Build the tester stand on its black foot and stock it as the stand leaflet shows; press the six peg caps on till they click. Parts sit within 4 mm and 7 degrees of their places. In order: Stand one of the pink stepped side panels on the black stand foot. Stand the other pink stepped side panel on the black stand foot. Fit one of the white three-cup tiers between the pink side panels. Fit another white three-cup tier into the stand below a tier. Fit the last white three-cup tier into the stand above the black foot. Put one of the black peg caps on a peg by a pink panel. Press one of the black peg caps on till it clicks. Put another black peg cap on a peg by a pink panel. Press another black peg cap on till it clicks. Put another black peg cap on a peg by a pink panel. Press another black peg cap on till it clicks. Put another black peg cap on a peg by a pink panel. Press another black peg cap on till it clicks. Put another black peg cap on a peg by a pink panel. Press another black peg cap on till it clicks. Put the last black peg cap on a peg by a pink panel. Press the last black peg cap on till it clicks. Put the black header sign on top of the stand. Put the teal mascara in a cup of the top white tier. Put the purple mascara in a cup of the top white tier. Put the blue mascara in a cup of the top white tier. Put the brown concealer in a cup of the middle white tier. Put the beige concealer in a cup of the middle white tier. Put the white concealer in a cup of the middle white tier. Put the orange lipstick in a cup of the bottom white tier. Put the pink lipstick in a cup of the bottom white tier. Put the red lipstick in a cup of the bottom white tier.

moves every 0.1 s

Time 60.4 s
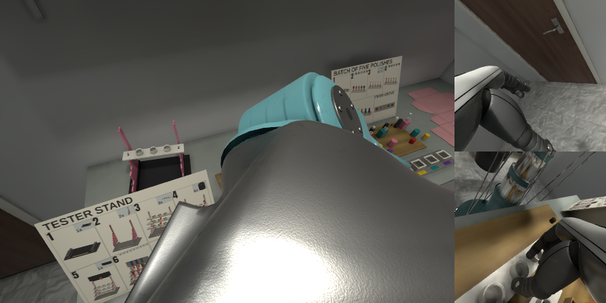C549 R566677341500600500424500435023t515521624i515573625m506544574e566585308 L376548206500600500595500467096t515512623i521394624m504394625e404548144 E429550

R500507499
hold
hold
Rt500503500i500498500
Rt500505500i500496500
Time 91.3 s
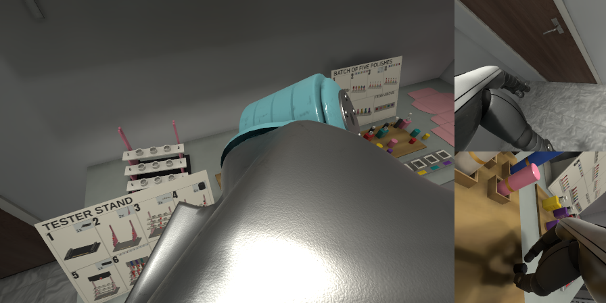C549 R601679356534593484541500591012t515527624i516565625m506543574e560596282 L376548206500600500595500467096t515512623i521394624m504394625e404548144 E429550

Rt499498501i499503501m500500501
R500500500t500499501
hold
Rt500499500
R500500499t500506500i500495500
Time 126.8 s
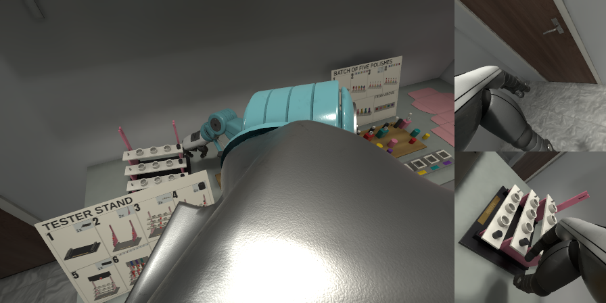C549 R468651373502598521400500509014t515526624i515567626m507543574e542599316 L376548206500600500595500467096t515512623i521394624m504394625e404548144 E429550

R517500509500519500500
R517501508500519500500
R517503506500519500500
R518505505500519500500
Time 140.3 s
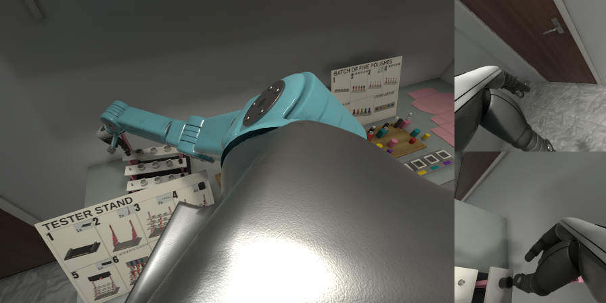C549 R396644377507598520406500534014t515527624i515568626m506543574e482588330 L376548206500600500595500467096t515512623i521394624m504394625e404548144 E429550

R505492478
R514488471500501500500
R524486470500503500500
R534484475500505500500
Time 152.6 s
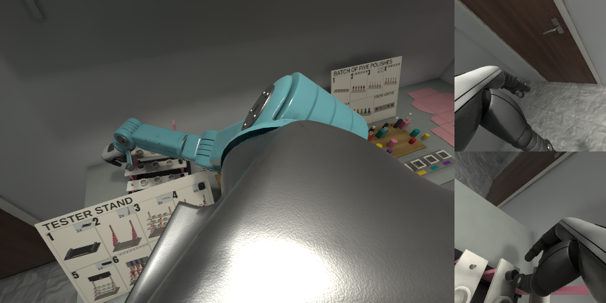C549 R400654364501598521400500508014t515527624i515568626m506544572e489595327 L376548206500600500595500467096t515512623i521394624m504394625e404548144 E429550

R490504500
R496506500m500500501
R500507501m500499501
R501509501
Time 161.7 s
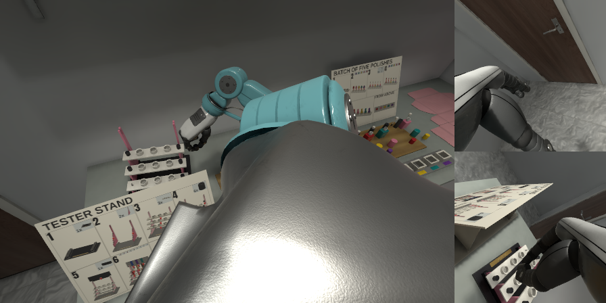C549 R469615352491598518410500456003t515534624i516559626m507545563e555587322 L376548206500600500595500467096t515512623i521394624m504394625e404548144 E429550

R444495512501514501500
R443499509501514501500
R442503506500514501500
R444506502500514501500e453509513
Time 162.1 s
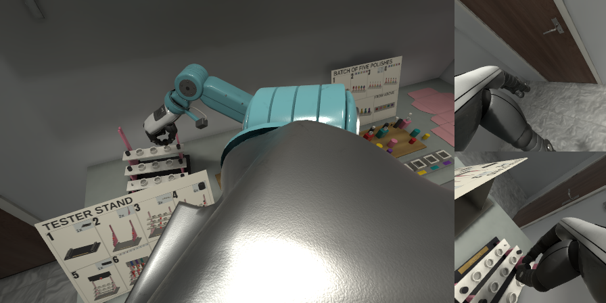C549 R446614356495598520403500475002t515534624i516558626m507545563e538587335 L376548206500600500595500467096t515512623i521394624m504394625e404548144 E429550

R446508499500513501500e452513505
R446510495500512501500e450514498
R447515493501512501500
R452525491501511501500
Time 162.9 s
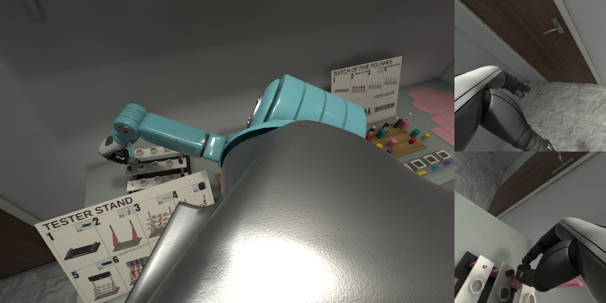C549 R410637353501598520400500505002t515534624i516558625m507545563e503598328 L376548206500600500595500467096t515512623i521394624m504394625e404548144 E429550

R484549495501503501500
R490549495
R494547495500501500500
R497539496
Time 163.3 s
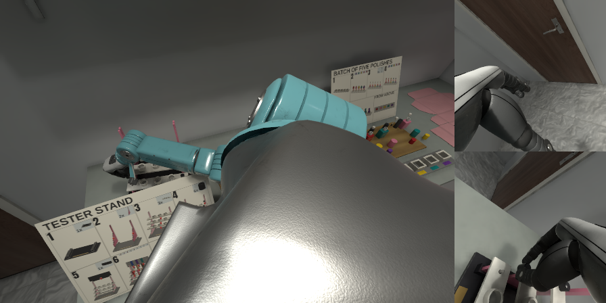C549 R406656352502598521400500508002t516534624i516558626m507545563e498601321 L376548206500600500595500467096t515512623i521394624m504394625e404548144 E429550

R499529497
R500515499
hold
hold
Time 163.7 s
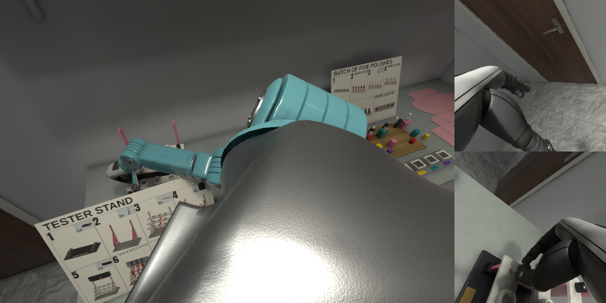C549 R406661351502598521400500508002t516534624i516558626m507545563e496602320 L376548206500600500595500467096t515512623i521394624m504394625e404548144 E429550

R500505501
R499508502
R499507501
R499505500
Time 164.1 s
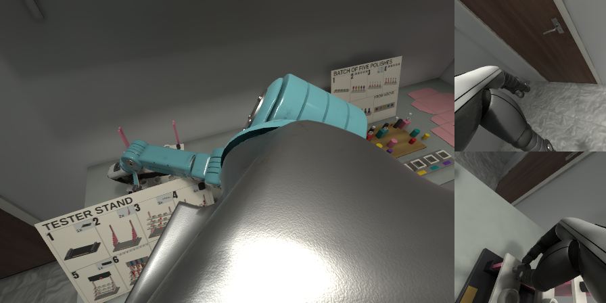C549 R406664352502598521400500508002t516534624i516558626m507545563e495601319 L376548206500600500595500467096t515512623i521394624m504394625e404548144 E429550

R499506500
R500507499
R500508499
R501509498
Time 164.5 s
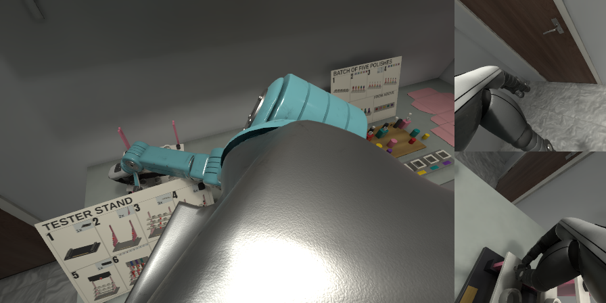C549 R405666353501598521400499508002t516535624i517558625m507545563e494601319 L376548206500600500595500467096t515512623i521394624m504394625e403548144 E429550

R501508497
hold
hold
R501502498
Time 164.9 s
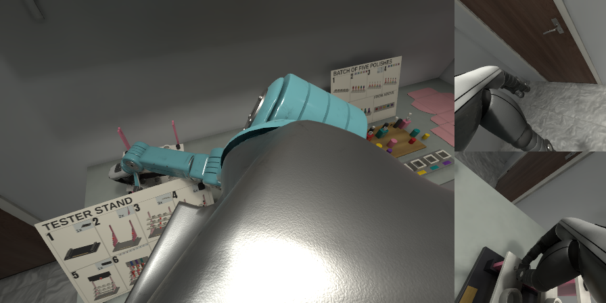C549 R405666353501598522400499508002t515535624i517558625m507545563e494601319 L376548206500600500595500467096t515512623i521394624m504394625e403548144 E429550

R501496499
R501492500500500500500
R500489502t502507498i500492497
R500493502t502504499i500495498
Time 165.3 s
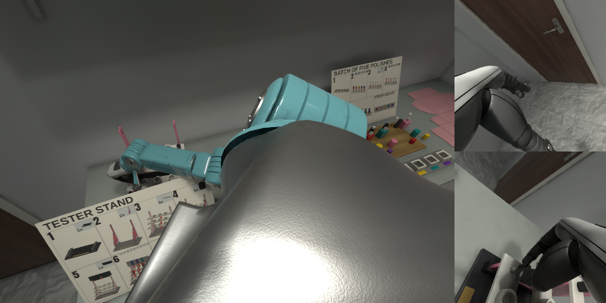C549 R406662353501598521400499508002t516535624i516558625m507545563e496601320 L376548206500600500595500467096t515512623i521394624m504394625e404548144 E429550

Rt501503500i500496499m500500502
Rm500500503
Rt500504499
Rm500500502
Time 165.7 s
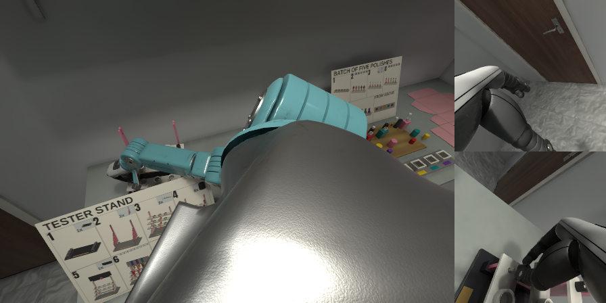C549 R405662353501598521400499508003t517534625i516559626m507545565e496601320 L376548206500600500595500467096t515512623i521394624m504394625e404548144 E429550

R500500499503500499500
R499501497507500497500
R499504495509500495500
R498505494509500495500
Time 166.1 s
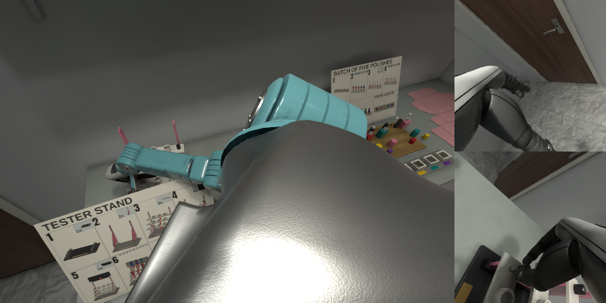C549 R405663352506594532400504508003t517534624i516559626m507545566e494602317 L376548206500600500595500467096t515512623i521394624m504394625e404548144 E429550

R498505495507500496500
hold
hold
hold
R501502498499500501500
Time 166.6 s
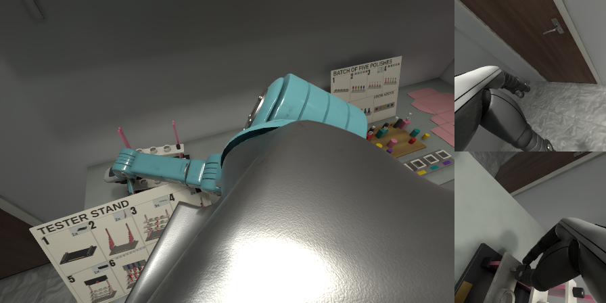C549 R404663352508593535400505508003t517534624i516559626m507545566e492602316 L376548206500600500595500467096t515512623i521394624m504394625e403548144 E429550

R502502498498500502500
R503505499
R504506499
R504508499t499504499m500499501
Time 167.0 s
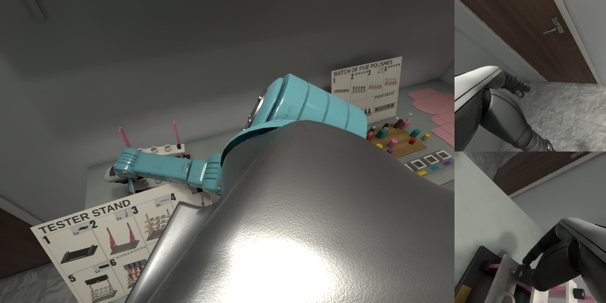C549 R405663352506594534400503508003t517534624i516559626m507545566e494603317 L376548206500600500595500467096t515512623i521394624m504394625e404548144 E429550

R504511499499499499500
R504513499
R504513499499500499500
R505512499
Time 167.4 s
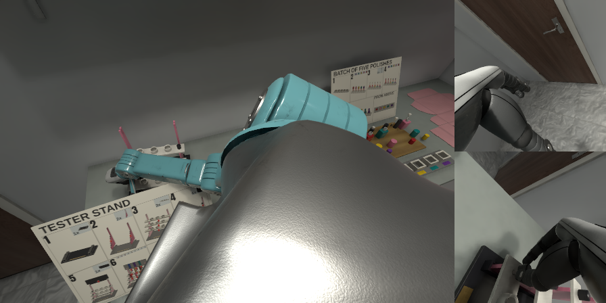C549 R404666353505594534400502508002t515534624i516559626m507544567e493602317 L376548206500600500595500467096t515512623i521394624m504394625e404548144 E429550

hold
R506509498t501505499i501494498
Rt501506499i501493498m500501499
Rt501507498i501492497m500501498
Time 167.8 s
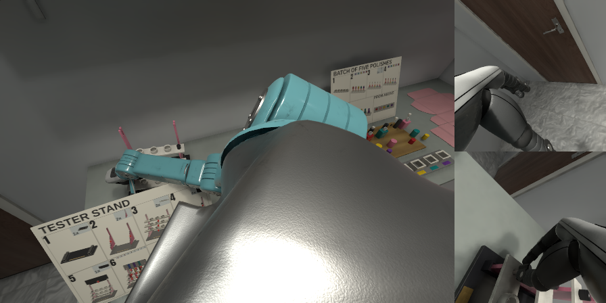C549 R404666352505594534400502508002t515534624i516558625m507544566e493602317 L376548206500600500595500467096t515512623i521394624m504394625e404548144 E429550

R506507498t501509497i501491497m500500497
R505504498i502490497m500500497
R504499500500500499500
R502494501500500500500t501506498i501494498
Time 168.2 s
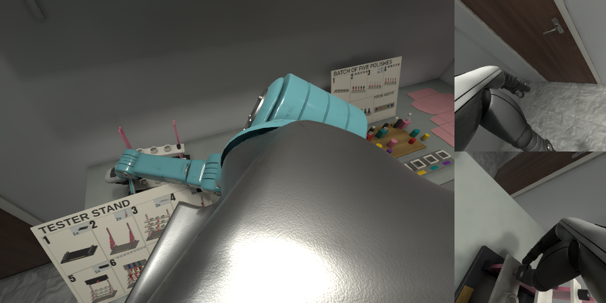C549 R404665352505594534400502508001t515535624i516557625m507544563e493603317 L376548206500600500595500467096t515512623i521394624m504394625e404548144 E429550

R502494502t501503499i500497499m500500501
R501495502500500500500m500500502
R501497502
Rm499500502
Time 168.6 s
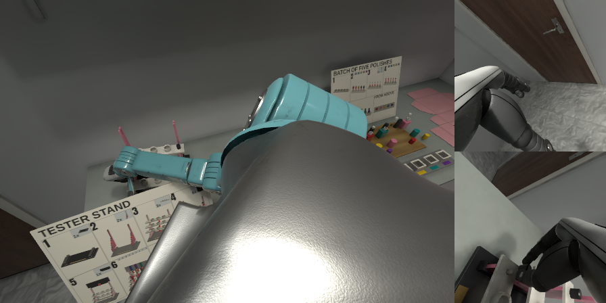C549 R404662352505594534400502508002t515534624i516558625m507544565e494602317 L376548206500600500595500467096t515512623i521394624m504394625e404548144 E429550

hold
hold
R503505500500500501500
R505508498500500502500
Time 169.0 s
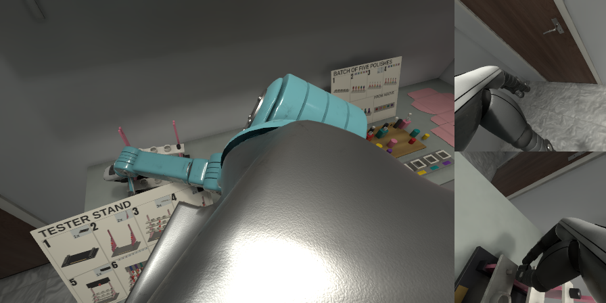C549 R404662352503594535400501508002t515534624i516558625m506544566e494603317 L376548206500600500594500467096t515512623i521394624m504394625e404548144 E429550

R506508498
hold
hold
R504506499500500499500
hold
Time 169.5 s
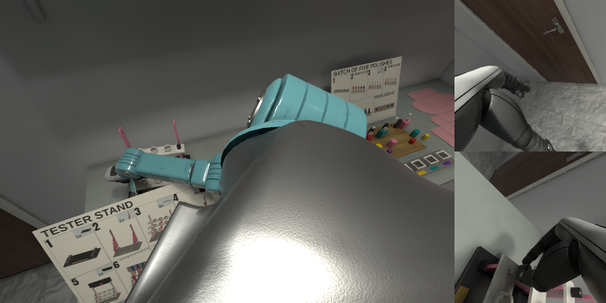C549 R405663352502594535400499508002t515534624i516558625m506544566e496603317 L376548206500600500595500467096t515512623i521394624m504394625e404548144 E429550

hold
R506506497500500499500
R506507497501500500500
R506509496
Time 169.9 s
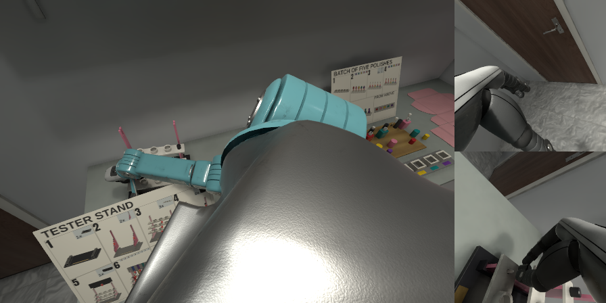C549 R405662352501593537400498508002t515534624i516558625m506544566e496604316 L376548206500600500595500467096t515512623i521394624m504394625e404548144 E429550

R506511496
R506514496
R506516496
R501500501500500500500
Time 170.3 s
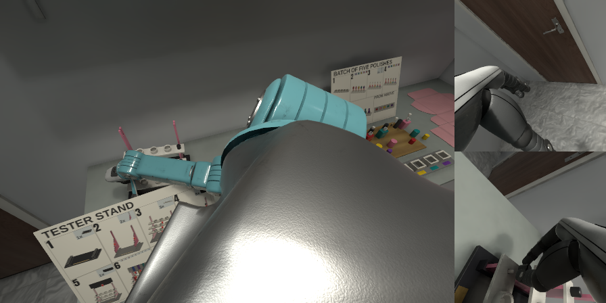C549 R404663352501593537400498508002t515534624i516558625m506544566e496604316 L376548206500600500595500467096t515512623i521394624m504394625e404548144 E429550

hold
hold
hold
hold
R500499501500500500500
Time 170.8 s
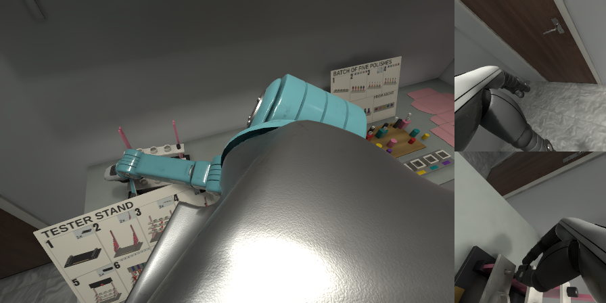C549 R404662353500593538400497508002t515534624i516558625m506544566e496604316 L376548206500600500595500467096t515512623i521394624m504394625e404548144 E429550

R500496501
R500494501
R501495501
hold
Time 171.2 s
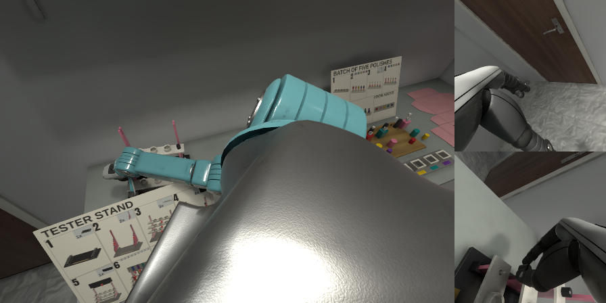C549 R404659353500593538400497508002t515534624i516558625m506544566e496603316 L376548206500600500595500467096t515512623i521394624m504394625e404548144 E429550

hold
hold
hold
R500500501
Re502494512
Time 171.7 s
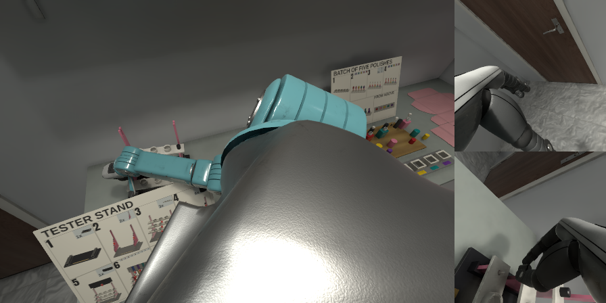C549 R404658353500593538400497508002t515534624i516558625m506544566e496603316 L376548206500600500595500467096t515512623i521394624m504394625e404548144 E429550

Re504489523
R500501501e503486527
Rt501505499i500495498e501484525
Rt502506499i501494498e500483524
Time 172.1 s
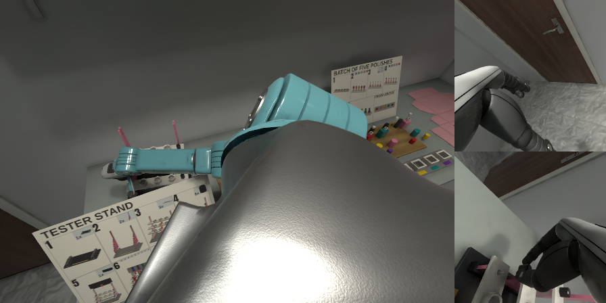C549 R403658352500592538400497508002t516534624i516558625m506544566e497596328 L376548206500600500595500467096t515512623i521394624m504394625e404548144 E429550

Rt501507498i501493498m500500499e498482523
Ri501495498e497482521
Rt500505499i500496499e496481519
Rt500504499i500497499e494481517
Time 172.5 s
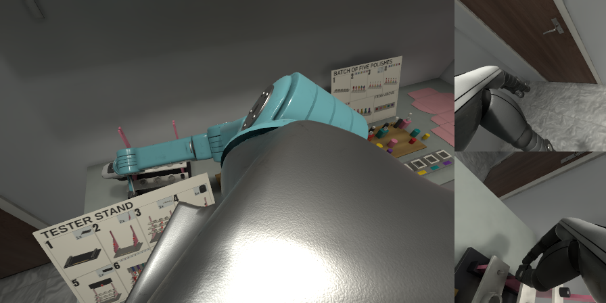C549 R403658352500592538400497508002t516534624i516558625m506544565e496591335 L376548206500600500595500467096t515512623i521394624m504394625e404548144 E429550

Rm500500501e493481516
Re492481515
Re493485511
R500500500m500500501
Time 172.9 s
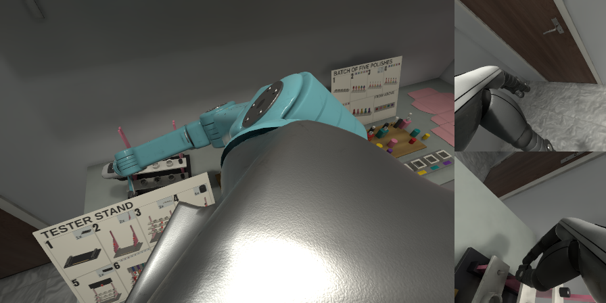C549 R403658353500592538400497508002t516534624i516558625m506544566e493583341 L376548206500600500595500467096t515512623i521394624m504394625e404548144 E429550

hold
hold
R500501500
R501503499
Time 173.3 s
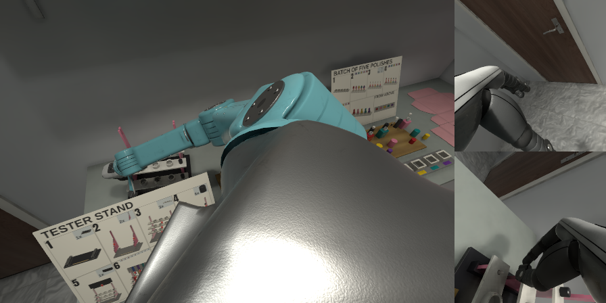C549 R404659353500593538400497508002t516534624i516558625m506544567e493583341 L376548206500600500595500467096t515512623i521394624m504394625e404548144 E429550

R502504497
R503506497
R503508497501499499500
R503509498
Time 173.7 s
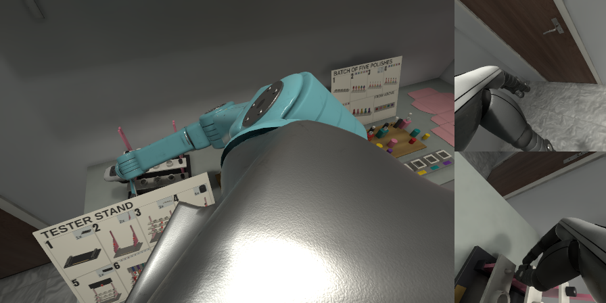C549 R405662351501592539400498507002t516534624i516558625m506544567e493584340 L376548206500600500595500467096t515512623i521394624m504394625e404548144 E429550

R502509498
R501508499
R500505500
R500502501
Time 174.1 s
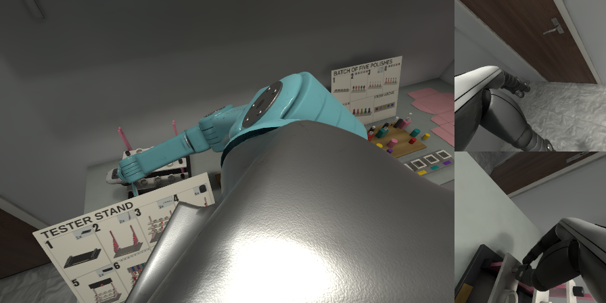C549 R405664351501592539400498507002t516534624i516558625m506544567e493585339 L376548206500600500595500467096t515512623i521394624m504394625e404548144 E429550

hold
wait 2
R500499500499501500500
R500501500
R500503500
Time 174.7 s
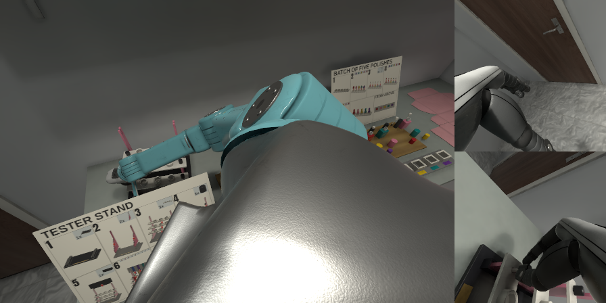C549 R405664351501593538400498508002t516534624i516558625m506544567e493585339 L376548206500600500595500467096t515512623i521394624m504394625e404548144 E429550

R500506500
R501507500
R501507500
R500506499
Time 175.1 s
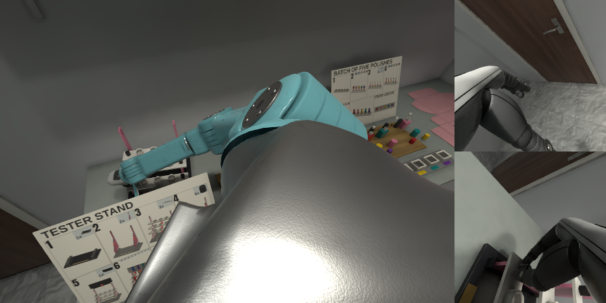C549 R405667351501593538400498508002t516534624i516558625m506544567e492587337 L376548206500600500595500467096t515512623i521394624m504394625e404548144 E429550

R500504500
R500502500
Ri501494499
Rt500506498i501493498m500500499
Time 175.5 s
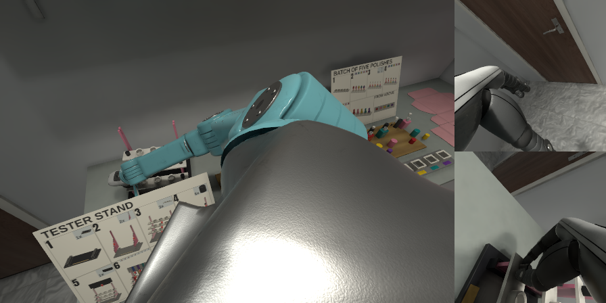C549 R405667351501593538400498508002t515534624i516558625m506544567e492587337 L376548206500600500595500467096t515512623i521394624m504394625e404548144 E429550

Rm500500498
Rt500504499i500497499m500500499
Rt501500500i500501500m500500501
Rt501499500i500502500
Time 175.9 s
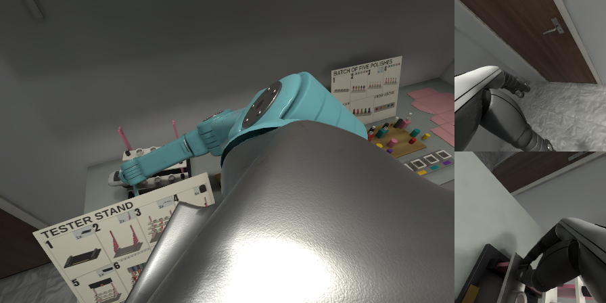C549 R405667351501593538400498508003t515534624i516559626m506544566e492587337 L376548206500600500595500467096t515512623i521394624m504394625e404548144 E429550

Rt501498500i500502500
Rt500497500i499503500
Rt500497500i499503500
Rt500492501i499509500m500500502
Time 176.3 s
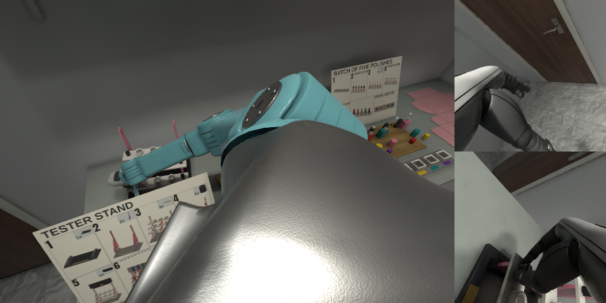C549 R405667351501593538400498508005t515532624i515561625m506544567e492587337 L376548206500600500595500467096t515512623i521394624m504394625e404548144 E429550

Rt500491501i499507500m500498504
Rt501490501i500505500m500499504
Rt501492500i500501500m500500505
R501498500m500500502
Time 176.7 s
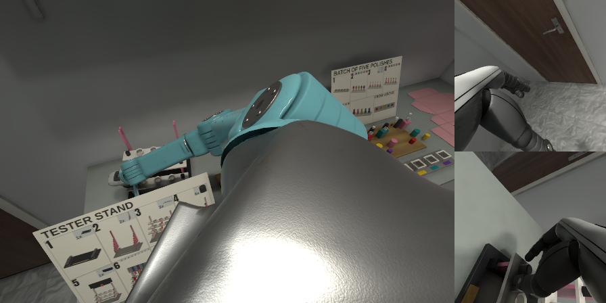C549 R405667351501593538400498508016t514525624i515568625m506543571e492587337 L376548206500600500595500467096t515512623i521394624m504394625e404548144 E429550

R501494500m500500502
R500489500t501501500m500500502
R499487500t500504500
R494489502
